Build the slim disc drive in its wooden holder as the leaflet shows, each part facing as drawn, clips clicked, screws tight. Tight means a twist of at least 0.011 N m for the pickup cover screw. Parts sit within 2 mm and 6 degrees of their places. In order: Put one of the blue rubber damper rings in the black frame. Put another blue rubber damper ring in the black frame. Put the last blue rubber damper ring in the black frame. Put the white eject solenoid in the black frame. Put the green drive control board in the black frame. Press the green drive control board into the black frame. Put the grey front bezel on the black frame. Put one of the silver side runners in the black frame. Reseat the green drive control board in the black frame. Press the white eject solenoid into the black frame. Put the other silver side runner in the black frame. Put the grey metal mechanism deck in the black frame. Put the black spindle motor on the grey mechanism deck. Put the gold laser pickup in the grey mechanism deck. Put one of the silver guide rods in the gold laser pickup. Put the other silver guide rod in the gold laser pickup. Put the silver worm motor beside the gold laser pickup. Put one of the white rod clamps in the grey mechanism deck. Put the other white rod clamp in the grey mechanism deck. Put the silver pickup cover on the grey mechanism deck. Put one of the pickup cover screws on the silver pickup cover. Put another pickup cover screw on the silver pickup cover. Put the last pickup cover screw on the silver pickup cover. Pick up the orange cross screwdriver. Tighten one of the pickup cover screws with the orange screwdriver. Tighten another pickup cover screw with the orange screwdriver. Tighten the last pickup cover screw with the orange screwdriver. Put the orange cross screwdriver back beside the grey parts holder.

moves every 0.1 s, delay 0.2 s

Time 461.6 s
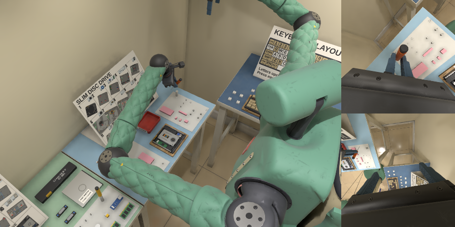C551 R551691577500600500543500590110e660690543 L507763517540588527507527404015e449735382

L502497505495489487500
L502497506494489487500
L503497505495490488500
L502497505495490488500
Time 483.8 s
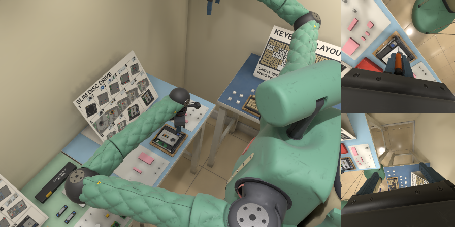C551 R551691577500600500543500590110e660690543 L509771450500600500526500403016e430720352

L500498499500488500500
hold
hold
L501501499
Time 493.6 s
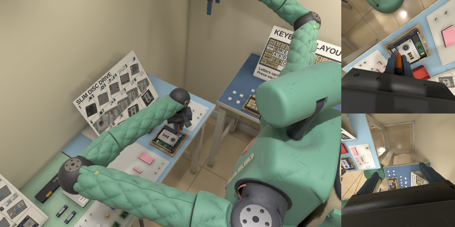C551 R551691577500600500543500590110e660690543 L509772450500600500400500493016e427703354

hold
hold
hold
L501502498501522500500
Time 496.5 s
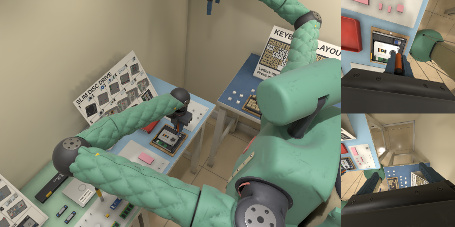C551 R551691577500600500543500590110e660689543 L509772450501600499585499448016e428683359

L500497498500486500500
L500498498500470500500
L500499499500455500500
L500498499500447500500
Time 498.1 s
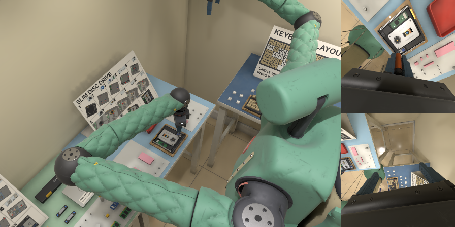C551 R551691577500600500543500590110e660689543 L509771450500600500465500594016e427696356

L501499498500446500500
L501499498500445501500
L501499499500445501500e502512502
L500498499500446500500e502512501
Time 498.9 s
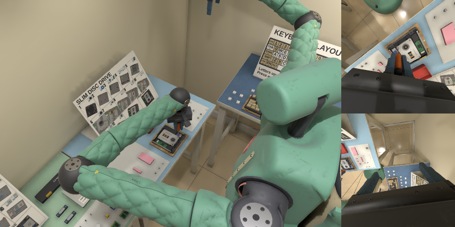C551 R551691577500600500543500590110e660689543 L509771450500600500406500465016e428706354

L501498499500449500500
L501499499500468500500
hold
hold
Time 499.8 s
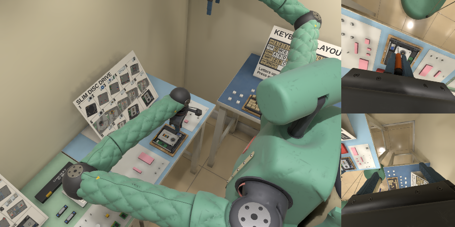C551 R551691577500600500543500590110e660689543 L509771450500600500459500409016e429712353

hold
L500500499
hold
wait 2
L501499498501497500500
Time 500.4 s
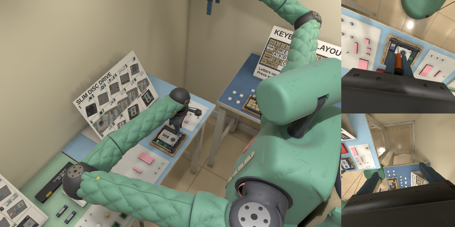C551 R551691577500600500543500590110e660689543 L509772450500600500459500409016e429712353

L501499498501495500500
L501500499
L500500499500499500500
L501500499
hold
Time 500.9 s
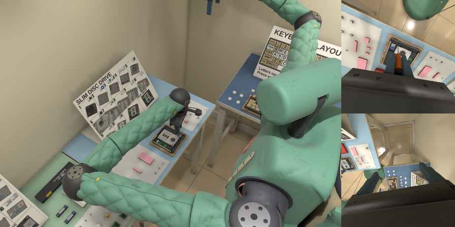C551 R551691577500600500543500590110e660689543 L509772450500600500463500407016e429713352

hold
L500500499
hold
L500500498
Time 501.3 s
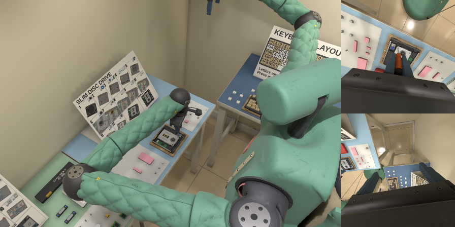C551 R551691577500600500543500590110e660689543 L509772450500600500463500407016e429713353

L501500498
hold
hold
hold
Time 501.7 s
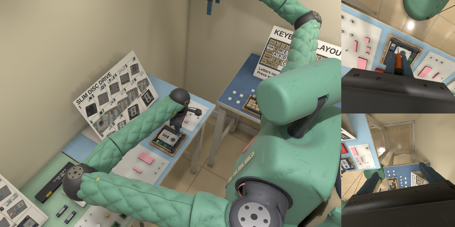C551 R551691577500600500543500590110e660689543 L509772450500600500463500407016e429713352

hold
L501499499
L501498499
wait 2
L500500498
L500501498
hold
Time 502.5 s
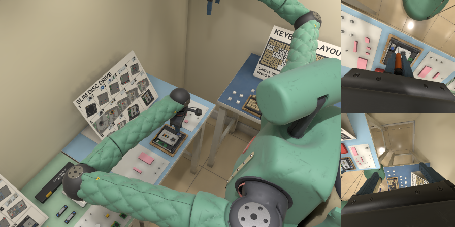C551 R551691577500600500543500590110e660689543 L509772450500600500463500407016e429713352

hold
L500499499
L500498499
hold
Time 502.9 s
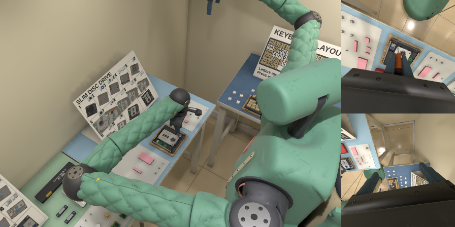C551 R551691577500600500543500590110e660689543 L509772450500600500463500407016e429713352

L501499498
L501501498
L501502498500501500500
L501501499500506500500
L501501499500513500500
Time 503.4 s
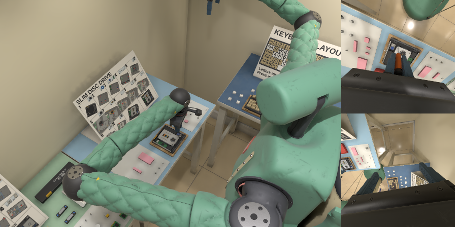C551 R551691577500600500543500590110e660689543 L509772450500600500463500407016e429713352

L501501499500526500500
L501501498500539500500e499488505
L501501498500546500500
L500501498500547500500
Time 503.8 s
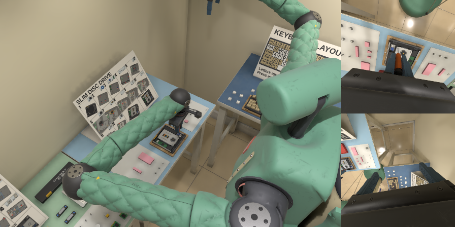C551 R551691577500600500543500590110e660689543 L509772450500600500440500420016e428710353

L500501499500547500500
L500501498500548500500
L501501498500547500500
L501501498500547500500
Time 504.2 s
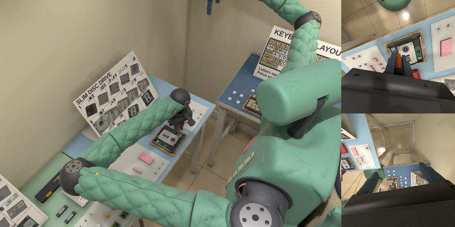C551 R551691577500600500543500590110e660689543 L509772450500600500403500474016e428705354

L501501498500547500500e501488506
L501501498500547500500
L501501498500546500500
L501501499499546500500
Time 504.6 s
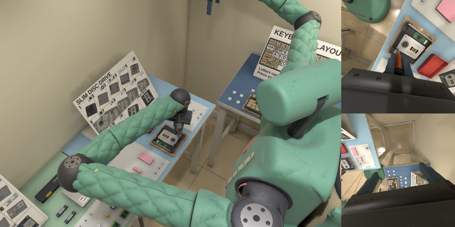C551 R551691577500600500543500590110e660689543 L509772450500600500409500541016e427699355

L500501499499547500500
L500501498500544500500
L501501498500528500500
L501501498500512500500
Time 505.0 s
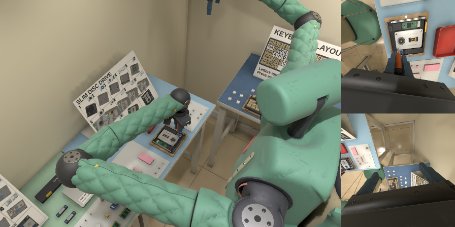C551 R551691577500600500543500590110e660689543 L509772450500600500453500588016e427695356

hold
hold
L501501498500505500500
L501501499500513500500
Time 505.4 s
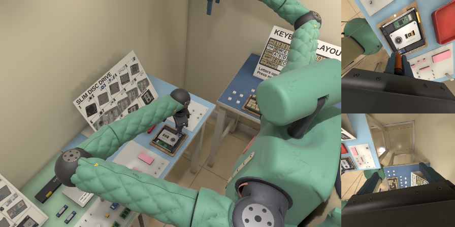C551 R551691577500600500543500590110e660689543 L509772450500600500469500595016e427695356

L501501499499525500500
L501501499499535500500
L501501498500539500500e502494505
L501501498500540500500e502493506
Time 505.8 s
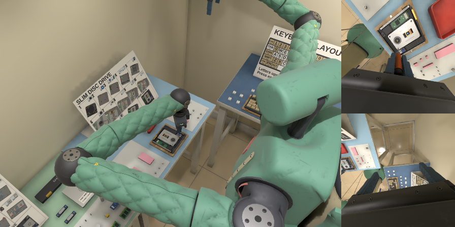C551 R551691577500600500543500590110e660689543 L509772450500600500494500600016e427693356

L501501498500541500500e502493506
L500501499500541500500
L500501499500540500500
L501501499500540500500
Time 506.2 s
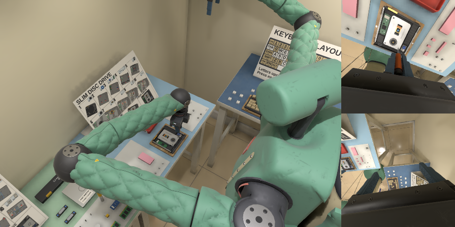C551 R551691577500600500543500590110e660690543 L509772450500600500550500587016e428689357

L501501499500540500500
L501501499500540500500
L500501499500540500500
L500501499500540500500e501495504
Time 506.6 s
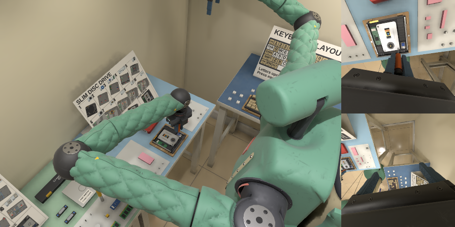C551 R551691577500600500543500590110e660690543 L509772450500600500589500546016e428687358

L500501499500540500500e502495505
L500501498501540500500e502496504
L500501498500541500500
L500501498500538500500
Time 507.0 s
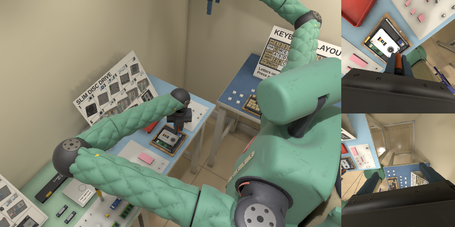C551 R551691577500600500543500590110e660690543 L509772450500600500599500490016e428684358

L500501498500524500500
L500501498500509500500
hold
hold
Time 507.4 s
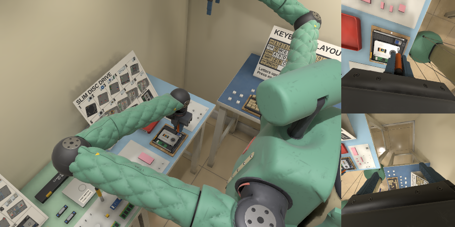C551 R551691577500600500543500590110e660690543 L509772450501600500586500449016e428683358

L500498498
L500496498500498501500
L501495498500493501500
L501496498500486500500
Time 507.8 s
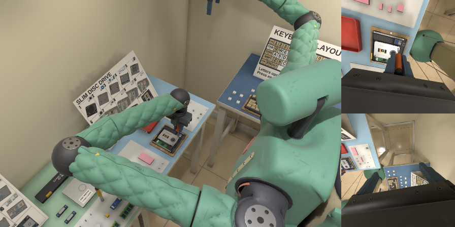C551 R551691577500600500543500590110e660690543 L509772450501600500586500448016e428682358

L501498499500470500500
L500499499500453500500
L500498499500446500500
L500498499500444500500e500509501
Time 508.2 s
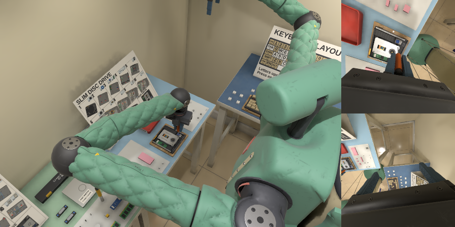C551 R551691577500600500543500590110e660690543 L509771450500600500598500478016e428684358

L501499499500444500500e501508503
L501499499500443500500e501510503
L501499498501444500500e501511501
L501500498501444500500
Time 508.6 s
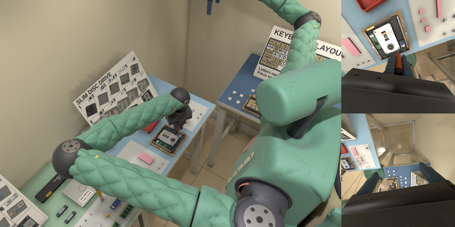C551 R551691577500600500543500590110e660689543 L509771450500600500583500556016e428686358

L500498499500444500500
L501499499500443500500
L501498499500444500500
L501498499500444500500
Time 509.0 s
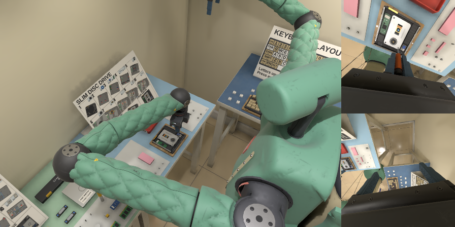C551 R551691577500600500543500590110e660689543 L509771450500600500515500599016e427691356

L500498499500444500500e501511501
L501499499500443500500e501509502
L500499498500443501500e501512501
L501499498500444501500e501515501
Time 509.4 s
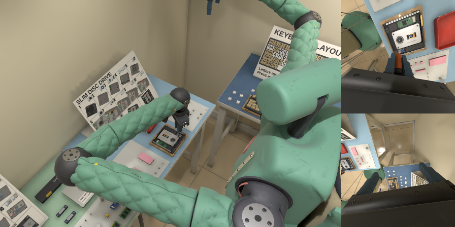C551 R551691577500600500543500590110e660689543 L509771450500600500439500579016e427695356

L501498499500443500500e501515500
L501500498500444500500e502516501
L500498499500444500500e502514500
L500499498500443500500
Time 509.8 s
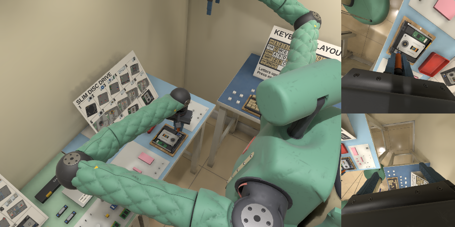C551 R551691577500600500543500590110e660689543 L509771450500600500400500509016e427700355

L500499499500443501500
L501500499500447501500
L501499499500461500500
L500499499500477500500
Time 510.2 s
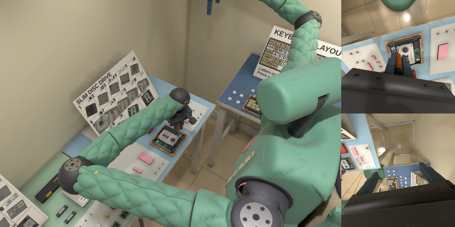C551 R551691577500600500543500590110e661689543 L509771450500600500425500433016e428707354

L501500499500490500500
L501501499
L500501499
L500501499
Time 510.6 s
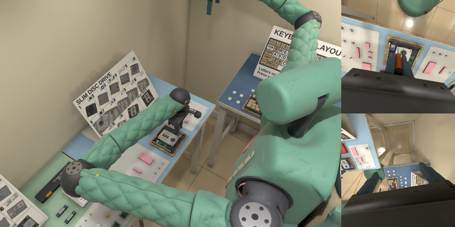C551 R551691577500600500543500590110e660689543 L509772450500600499449500414016e428709353

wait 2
L500500499
L500499499
L499498499
hold
L500500498
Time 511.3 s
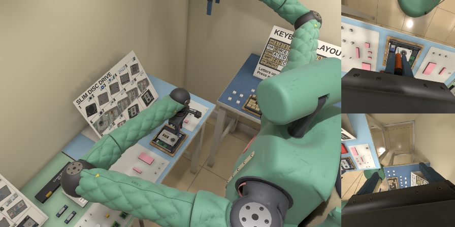C551 R551691577500600500543500590110e660689543 L509772450500600499449500414016e428709353

L501502498501501500500
L501502499501506500500
L500503499500512500500
L500503499500521500500
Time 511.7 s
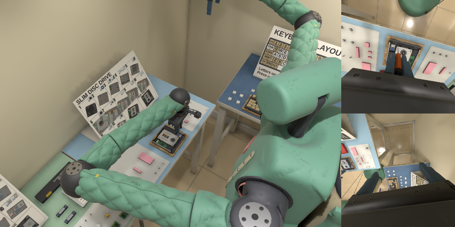C551 R551691577500600500543500590110e660689543 L509772450500600500448500415016e428709353

L500503499500528500500e500493505
L501503499500532500500e500491506
L501502498500533500500
L500503498501533500500
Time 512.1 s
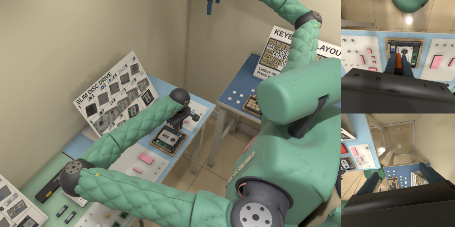C551 R551691577500600500543500590110e660690543 L509772450500600500423500436016e428705354

L500503498500533500500
L500503498500533501500
L501503498500531501500
L500503498500520500500
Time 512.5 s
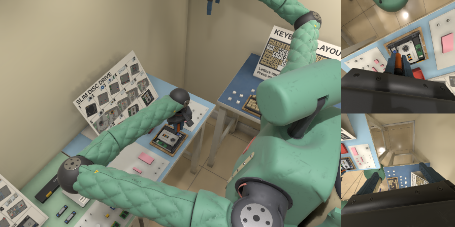C551 R551691577500600500543500590110e660689543 L509772450500600500403500478016e427702354

hold
hold
hold
L500501498
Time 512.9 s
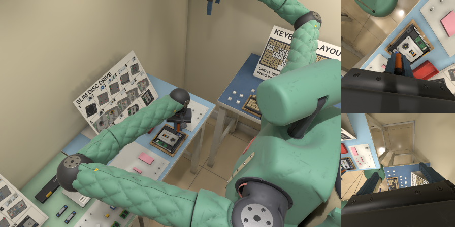C551 R551691577500600500543500590110e660689543 L509772450501600500400501501016e427701354

L500499498
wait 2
L501500498
L501502498
hold
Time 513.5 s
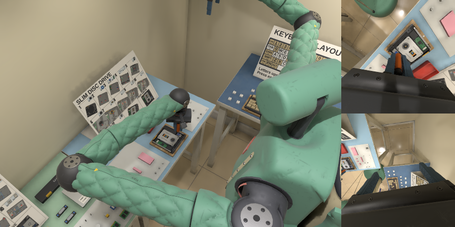C551 R551691577500600500543500590110e660689543 L508772450500600500400500501016e427701354

hold
L500502499499506500500
L500502499499513500500
L500502499500521500500
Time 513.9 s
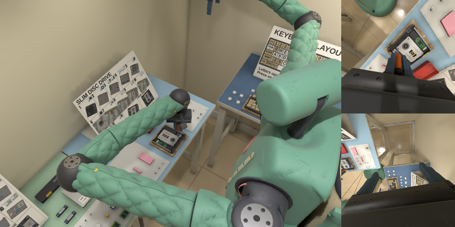C551 R551691577500600500543500590110e660689543 L509772449500600500400500501016e427701354

L500502498500526501500
L500502498500530501500e501493505
L500502498500531500500e501493504
L500502498500532500500
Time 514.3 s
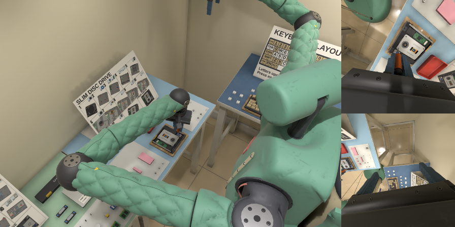C551 R551691577500600500543500590110e660689543 L509772450500600500405500532016e427698355

L500502498500531501500
L500502498500532501500
L500502498499532500500
L500502499499532500500
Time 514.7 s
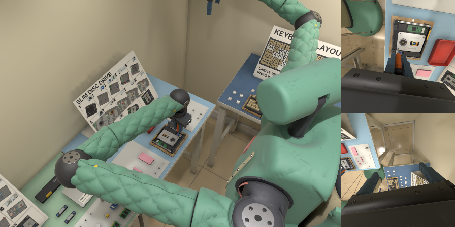C551 R551691577500600500543500590110e660689543 L508772450500600501429500570016e427695355

L501502499500530501500
L501502498500519501500
L501502498500507500500
hold
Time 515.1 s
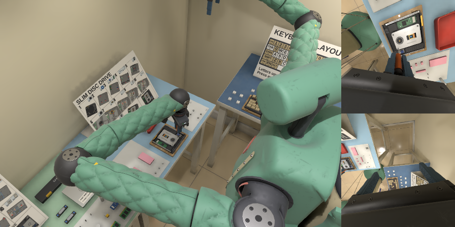C551 R551691577500600500543500590110e660689543 L509772450500600500464500593016e427693356

hold
L501502499500514500500
L501502499500528501500
L501502499500534501500
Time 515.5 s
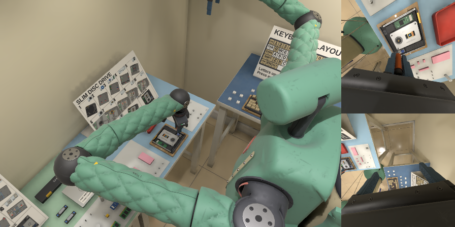C551 R551691577500600500543500590110e660689543 L508772450500600500468500595016e427693356

L501502499500534500500
L500502499500534500500
L500502498500534500500
L500502498500534500500e502494506
